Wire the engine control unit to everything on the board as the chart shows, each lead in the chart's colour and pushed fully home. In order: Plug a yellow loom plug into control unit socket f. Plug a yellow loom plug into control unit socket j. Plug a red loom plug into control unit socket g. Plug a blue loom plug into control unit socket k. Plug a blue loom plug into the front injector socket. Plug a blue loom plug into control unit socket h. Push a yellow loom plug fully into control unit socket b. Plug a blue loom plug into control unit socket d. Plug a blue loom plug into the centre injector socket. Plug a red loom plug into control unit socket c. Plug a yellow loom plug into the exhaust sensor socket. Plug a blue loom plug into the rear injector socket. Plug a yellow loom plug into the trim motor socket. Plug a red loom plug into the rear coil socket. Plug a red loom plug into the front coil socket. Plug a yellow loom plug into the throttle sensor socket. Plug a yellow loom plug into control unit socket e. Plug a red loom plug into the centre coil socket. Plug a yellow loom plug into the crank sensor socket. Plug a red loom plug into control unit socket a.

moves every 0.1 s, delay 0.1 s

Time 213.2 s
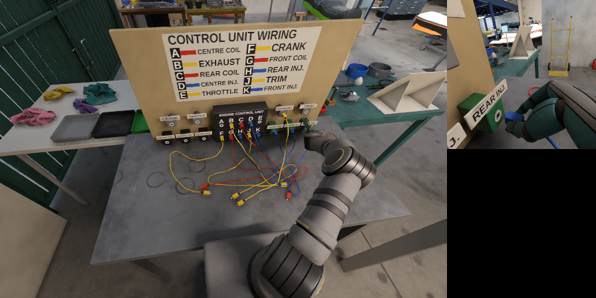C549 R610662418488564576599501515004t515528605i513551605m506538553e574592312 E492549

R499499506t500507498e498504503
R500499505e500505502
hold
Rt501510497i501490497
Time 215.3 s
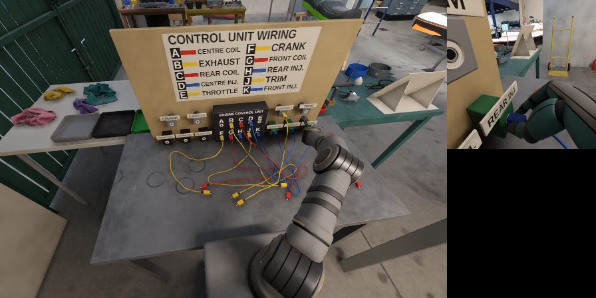C549 R609661422488564575599501515003t513529604i514550605m506538552e571593316 E492549

Rt498500500i499500500
Rt497499500i499501500
Rt498498500i500501500
Rt499497500i500501500
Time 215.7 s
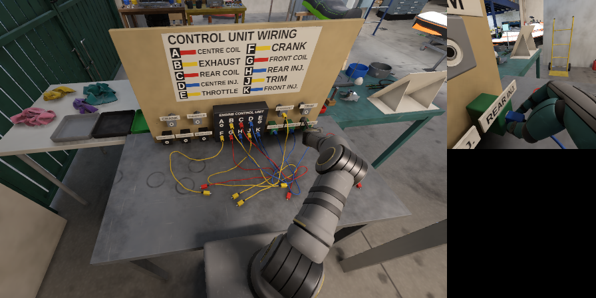C549 R609661421488564576599501516005t513528604i513553606m506538552e571593315 E492549

Rt500494500i500504500m500500501
Rt500491500i500508499m500499505
Ri500508499
Rt501495500i500504500m500500505
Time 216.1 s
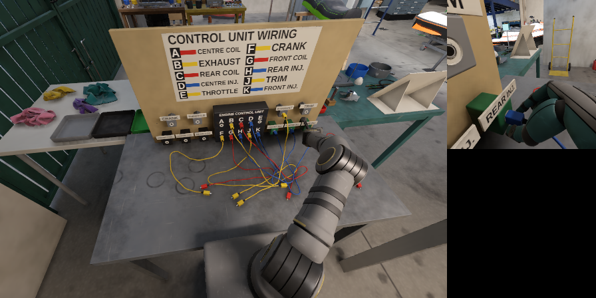C549 R608662421487564576599501516012t512522604i513557605m506537554e571593315 E492549

Rm500500505
Rm500500505
hold
hold
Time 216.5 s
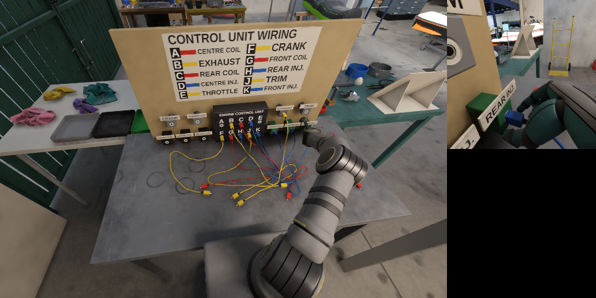C549 R608662421488564576599501516019t513518604i513561605m506537561e571593315 E492549

R501491492
R501482484501501500500
R499467475501504500500
R495457471501506500500
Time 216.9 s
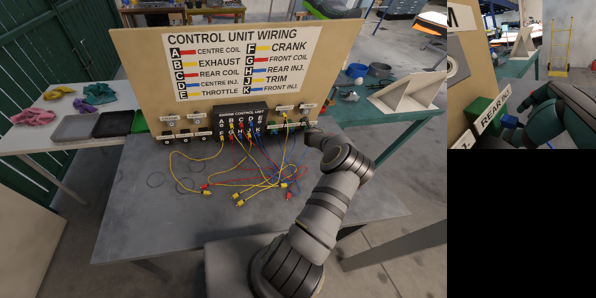C549 R609656416489564576599501514019t513517604i513561605m506537562e572586311 E492549

R488449471501510500500
R482447472501514500500
R473450472501520500500e471458482
R466458470501525500500
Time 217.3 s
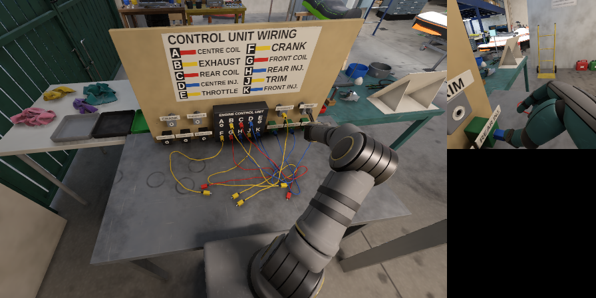C549 R604637406502562579600500497019t513517604i513561605m506537562e565569303 E492549

R460477465501529500500
R457494462500532500500
R456506460500534500500
R455511460500534500500
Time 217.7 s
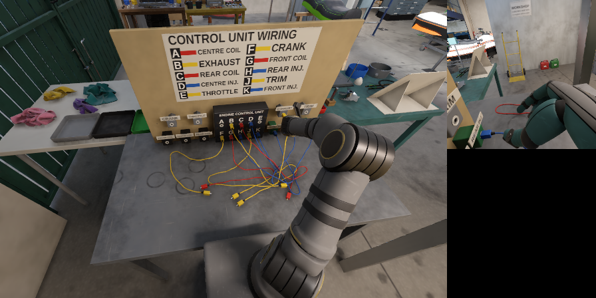C549 R592632394527561575594501465019t513517604i513561605m506537562e557563301 E492549

R455514460500534499500
R455517460500534499500
R455519461500535499500
R456521462500535499500
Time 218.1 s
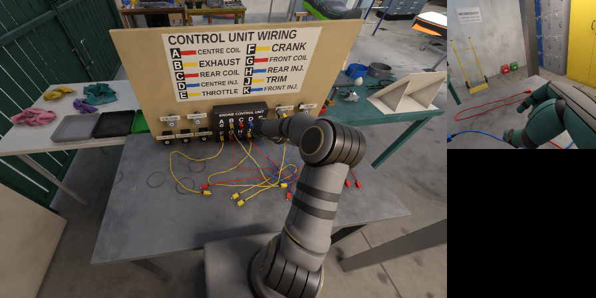C549 R577637378556560558571501430019t513517604i513561605m506537562e550565307 E492549

R457523462500535499500
R458526462500534499500
R458528463500534499500
R460530464499533499500e484528520
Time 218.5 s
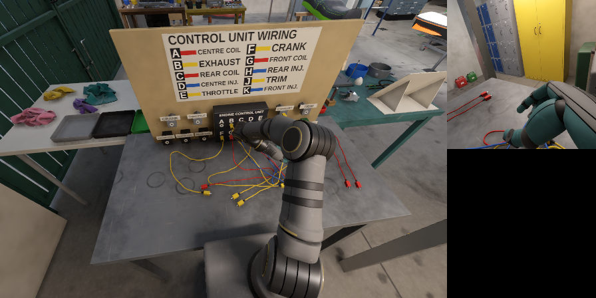C549 R562645363576558529535501407019t513517604i513561605m506537562e544573316 E492549

R465533468499530499500
R473536473500525499500
R486533482500516499500
R497527491500508500500
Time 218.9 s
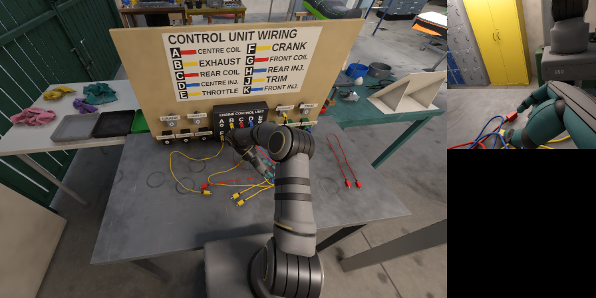C549 R550658351583556500499501400019t513517604i513561605m506537562e539585324 E492549

R502516497
R502507499
hold
hold
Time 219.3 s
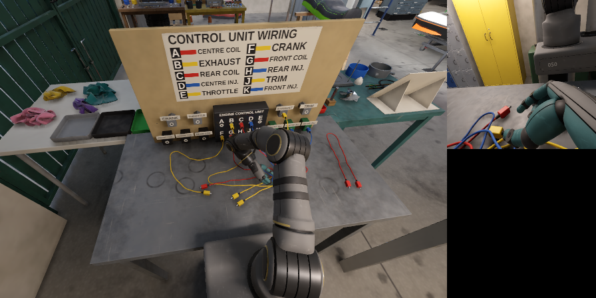C549 R551663350582557498497500400019t513517604i513561605m506537562e540587325 E492549

hold
R502500499500496500500
R504500498500492500500
R506500497500486500500
R508501496500482500500
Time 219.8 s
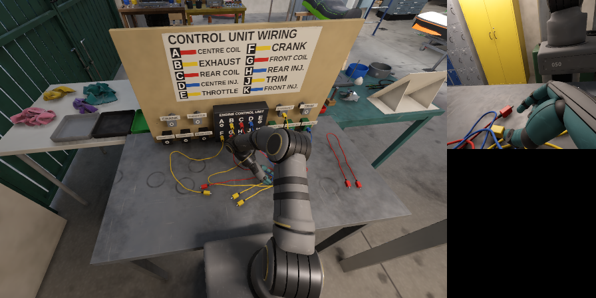C549 R552663349582557505506500400019t513517604i513561605m506537562e540585324 E492549

R509501495500480500500
R510501494500479500500
R511501494500478500500
R511501494500478500500
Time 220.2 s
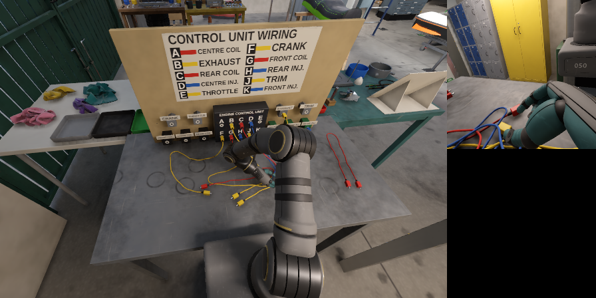C549 R555663348579557524529501404019t513517604i513561605m506537562e539581322 E492549

R511501495500479500500
R511501495500479500500
R512503496500479500500e504487491
R512506496500480500500e505491493
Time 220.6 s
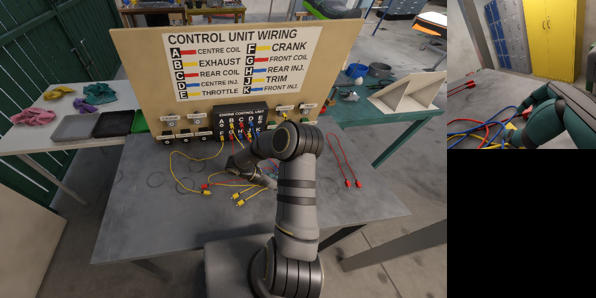C549 R558664347569556545554501416019t513517604i513561605m506537562e539574318 E492549

R512514499499484500500
R511522503499489500500
R508525504
R505521504
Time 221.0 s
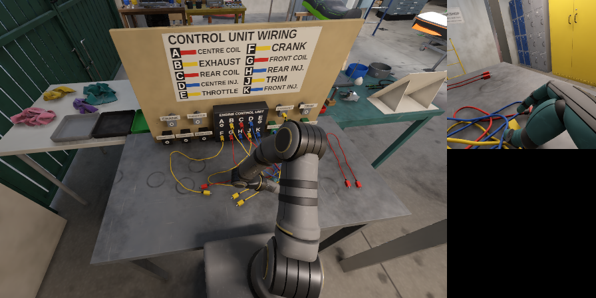C549 R562671348560557557569500428019t513517604i513561605m506537562e541576319 E492549

R503513502
hold
hold
Rt497502500i500497500
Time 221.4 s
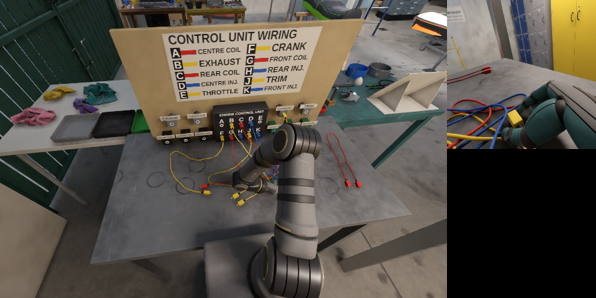C549 R563674348559557557569500428019t516517604i513561605m506537562e541578321 E492549

R501501501500500500500t497504500i500495500
Rt497504500i500495500
Rt497504500i500495500
Rt497505500i500494500
Ri500494500
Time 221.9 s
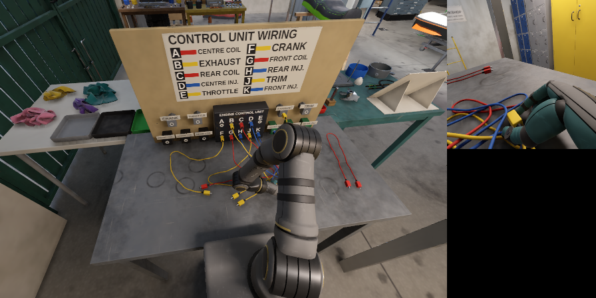C549 R563674348559556558570501428015t516519605i513556606m506537562e541578321 E492549

Rt496506500i500494500
Rt496506499i500499499
Rt496507499
Rt497507499
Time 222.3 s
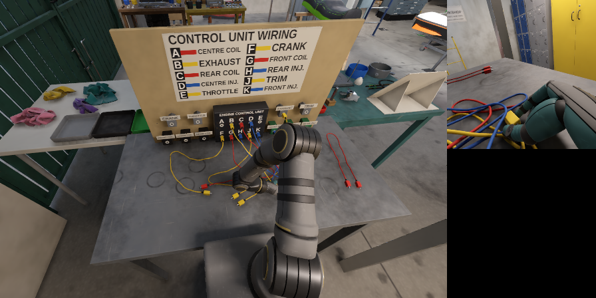C549 R563674348559556558569501428010t516522605i513551606m506537562e541578321 E492549

R500500500
Rt497506499i500501500
Rt497506499
Rt497503499
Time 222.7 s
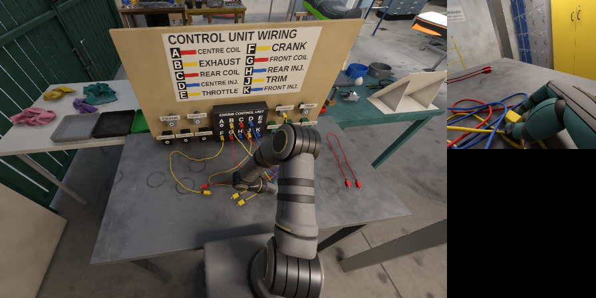C549 R563674348559556557569500428007t515526605i513553605m506537562e541578321 E492549

Rt499506498i501494498m500500499
Rt500512496i502487496m500500497
Rt500516494i502483494
Ri502485495m500500497
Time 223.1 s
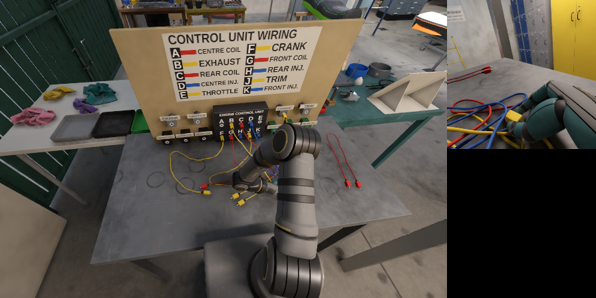C549 R563674348559557557569500428004t514528604i513553605m506537561e541579321 E492549

Rm500500497
hold
Rm500500497
hold
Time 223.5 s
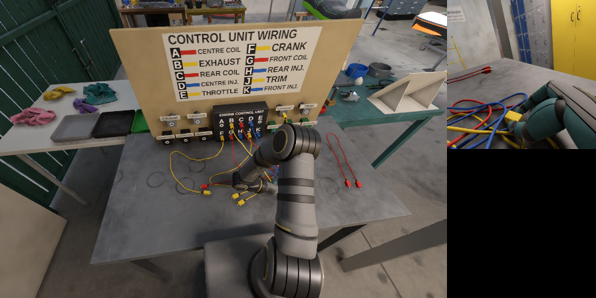C549 R563674348559557557569500428003t514529604i513552605m506537558e541579321 E492549

hold
R496494492500501500500m500500498
R492486485500502500500
R491469483500500500500
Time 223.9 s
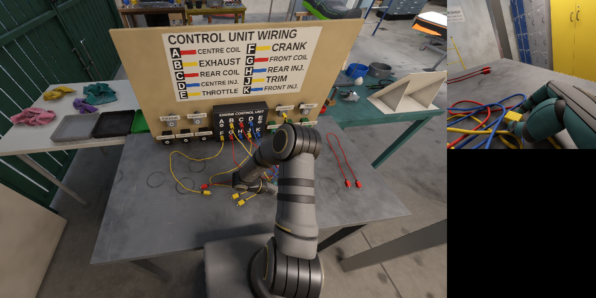C549 R562673347560556557569500427003t513530604i513552605m506537555e541578320 E492549

R497454488500497500500m500501498
R507445498500492500500
R517443507500489500500
R524444515500486500500
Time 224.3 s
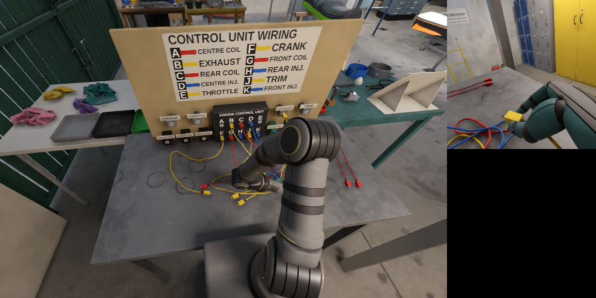C549 R562657344556557560573501432003t513530604i513552605m506538553e540565310 E492549

R528446519500484500500
R532451524500482499500
R535456528500481499500
R538464534500480499500
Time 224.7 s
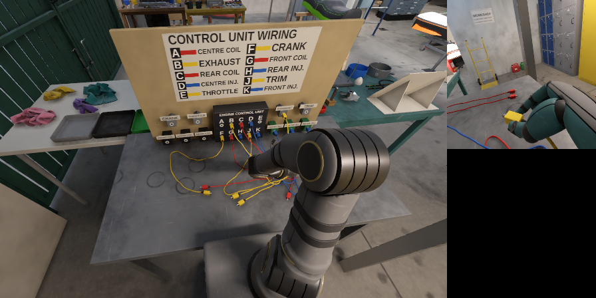C549 R572638352542557571586501448003t513530604i513552605m506538553e539551288 E492549

R541470538500479500500
R543476541500478500500
R543479542501478500500
R541483545501478500500
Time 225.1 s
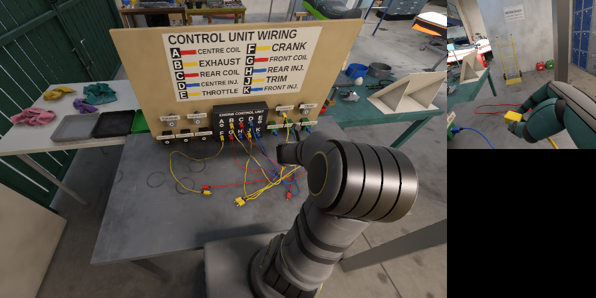C549 R586627366522557579596500473003t513530604i513552605m506538553e539548279 E492549

R538489549500479500500
R531498554500481500500e533513527
R523506558500483500500e536519532
R513514560501486500500
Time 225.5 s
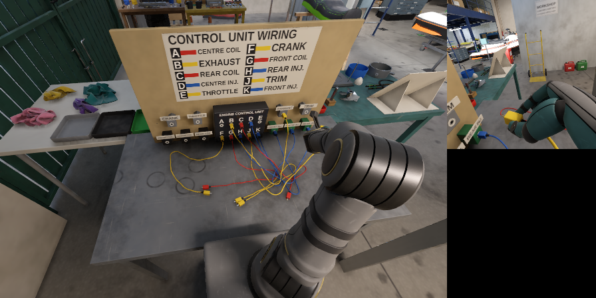C549 R598623384502557582600500498003t513530604i513552605m506538553e547551284 E492549

R506519560501488500500
R502522557501491500500
R499522553501494501500
R498519542
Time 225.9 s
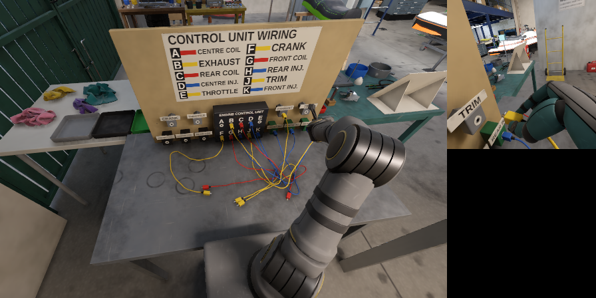C549 R600630405490557581599500512003t513530604i513552605m506538553e557561298 E492549

R496514530
R497509516
R498504507500500500500
hold
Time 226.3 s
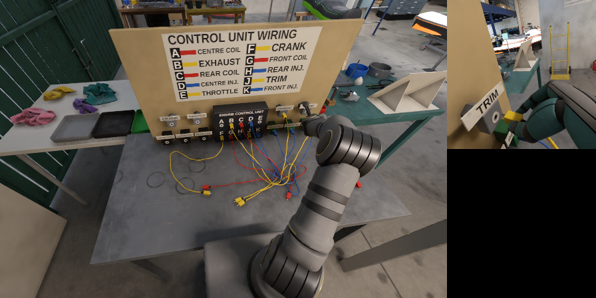C549 R599634415488557582599500514003t513530604i513552605m506538553e559569307 E492549

hold
hold
hold
R500499502496498499500
R499498505493496499500
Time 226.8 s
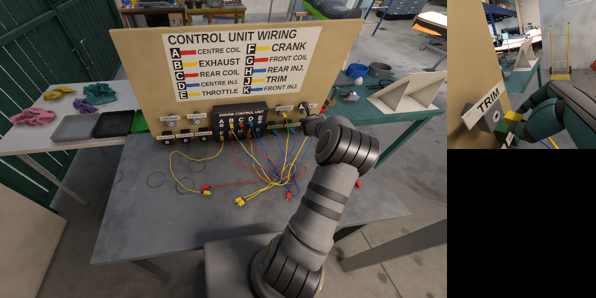C549 R599634415488557581599500514003t513530604i513552605m506538553e559569307 E492549

R498497508494496499500
R497498508
R498499507
R499500505
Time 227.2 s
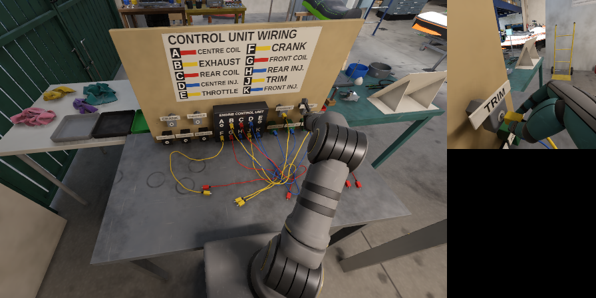C549 R598634417486562577598500518003t512530604i513552605m506538553e555569310 E492549

R499500504
hold
hold
hold
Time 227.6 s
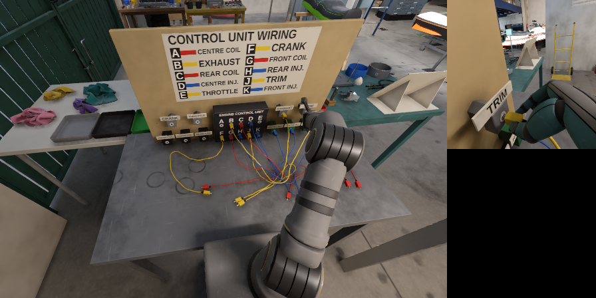C549 R598634418486562577598500518003t511530603i513552605m506538553e555570311 E492549

Rt504513495
hold
hold
hold
hold
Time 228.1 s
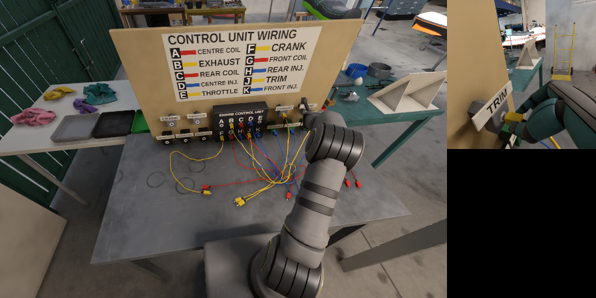C549 R598634418486562577598500518003t512530603i513552605m506538553e555570311 E492549

hold
R498501504
R497501506t504519492i503480492
R496501508t505521491i504479491
R495501509
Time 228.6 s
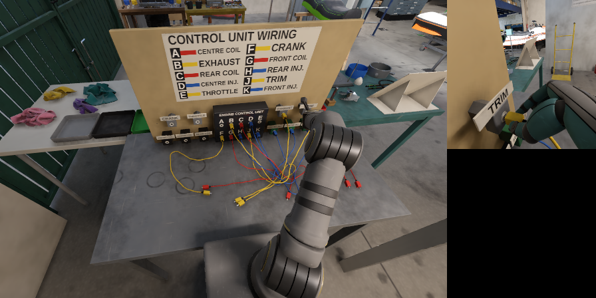C549 R598634419486562577598500518002t512530603i513552605m506538553e554571312 E492549

R495501510
R496501510
R497501509
R497501508
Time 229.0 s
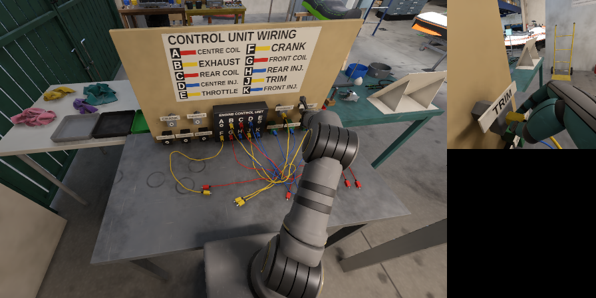C549 R597634421486562577598500517002t511531603i513552605m506538553e554572313 E492549

hold
hold
hold
R498501503
R498501499t505516494i503484494
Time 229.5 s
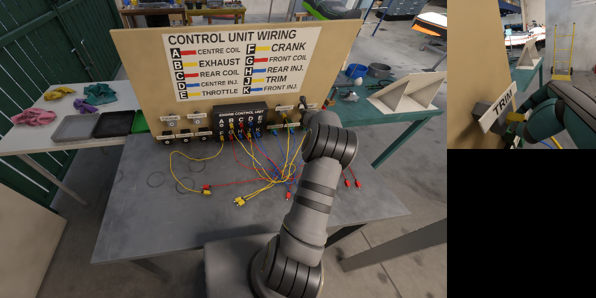C549 R597634421486562577599500517002t511530603i513552605m506538553e554572313 E492549

R498501499t502505498i501494498
R498501500t499500500i500501500
Rt499499500
Rt499498500i500501500
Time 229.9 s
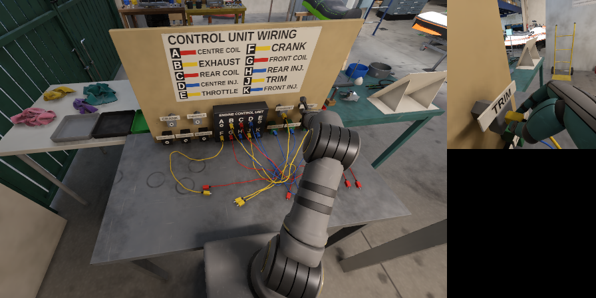C549 R597634419486562577598500518004t512530603i513554605m506538553e554571312 E492549

Rt499497500i500501500
Rt500492500i500505500m500499501
R500500500t500491501i500507500m500499504
Rt501492501i500507500m499500505
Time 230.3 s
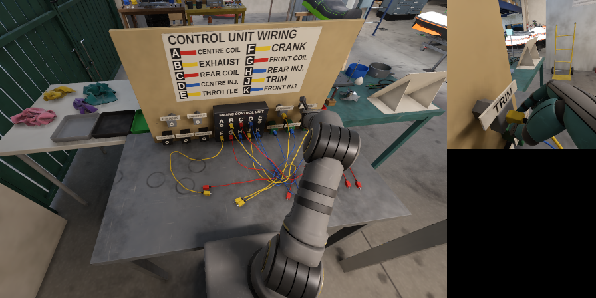C549 R597634420486562577598500518009t511526603i513557605m506538553e554571312 E492549

Rt501495501i500502500m499500505
Rm500500505
Rt501498500m500499504
Rm500499503
